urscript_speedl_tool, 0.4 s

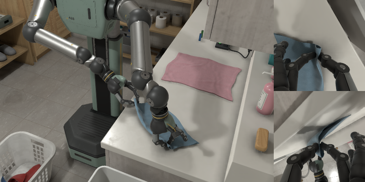R 16 817 960, 73 47 -50, 68 -40 61, 0, tips 0 -9 146, 23 78 145, 0 8 148, -23 78 145. L 136 831 729, 21 98 -3, -87 17 -46, 0, tips 0 3 145, 23 -77 145, 0 -14 146, -23 -78 145. Camera 1759, 2 62 79, 100 -3 0

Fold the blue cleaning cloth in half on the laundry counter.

speedl(in_tool([0.021, 0.028, -0.012, 0.08, -0.06, 0.31]), a=5) # right
rq_move(255) # right
set_thumb([0.000, 0.000, 0.000]) # right
set_index([0.000, 0.000, 0.000]) # right
set_middle([0.000, 0.000, 0.000]) # right
set_ring([0.000, 0.000, 0.000]) # right
speedl(in_tool([-0.055, 0.150, -0.033, -0.15, 0.17, 0.68]), a=5) # left
rq_move(255) # left
set_thumb([0.000, 0.000, 0.000]) # left
set_index([0.000, 0.000, 0.000]) # left
set_middle([0.000, 0.000, 0.000]) # left
set_ring([0.000, 0.000, 0.000]) # left
